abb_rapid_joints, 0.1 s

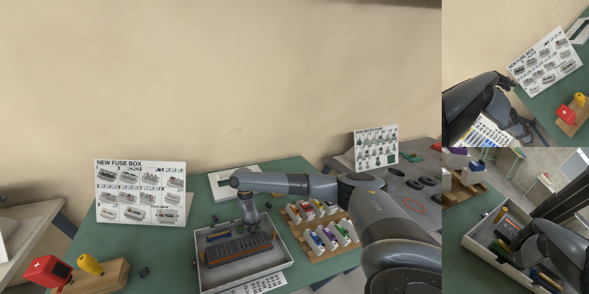R joints 53 58 -73 99 101 -94 -131, 434 -229 884, 2 3 -100, -100 0 -2, 2, tips 16 37 123, 24 56 124, 6 55 125, -13 42 59. L joints -21 73 49 122 91 -84 2, 431 466 1223, 0 0 -100, -97 26 0, 96, tips 17 13 122, 29 -106 123, 6 -107 125, -18 -107 121. Torso joints 753. Base. Head -14 34. Camera 136 -22 1526, 80 -20 -56, -25 -97 0
T_ROB_R: MoveAbsJ [52.7,57.5,-72.5,98.8,100.8,-94.3,-131.1], vmax, fine, tool0;
T_ROB_R: g_MoveTo 1.7;
T_ROB_R: Set_thumb [16.5,37.2,123.1];
T_ROB_R: Set_index [24.3,55.9,124.2];
T_ROB_R: Set_middle [5.6,54.8,124.7];
T_ROB_R: Set_ring [-13.4,42.1,58.6];
T_ROB_L: MoveAbsJ [-21.1,73.5,48.9,121.9,90.7,-84.3,1.7], vmax, fine, tool0;
T_ROB_L: g_MoveTo 96.0;
T_ROB_L: Set_thumb [16.9,12.7,121.9];
T_ROB_L: Set_index [29.1,-106.0,123.5];
T_ROB_L: Set_middle [5.6,-107.0,124.6];
T_ROB_L: Set_ring [-18.0,-107.0,121.0];
Set_torso [752.7];
Set_base [0.0,0.0,0.0];
Set_head [-14.4,34.3];

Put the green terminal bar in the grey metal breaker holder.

T_ROB_R: MoveAbsJ [52.5,57.6,-72.7,99.5,100.3,-94.3,-132.3], vmax, fine, tool0;
T_ROB_R: g_MoveTo 0.0;
T_ROB_R: Set_thumb [20.0,64.7,110.6];
T_ROB_R: Set_index [23.3,43.2,118.6];
T_ROB_R: Set_middle [5.6,39.9,115.8];
T_ROB_R: Set_ring [-13.4,42.5,58.2];
T_ROB_L: Set_thumb [16.8,12.6,122.0];
T_ROB_L: Set_middle [5.6,-106.9,124.6];
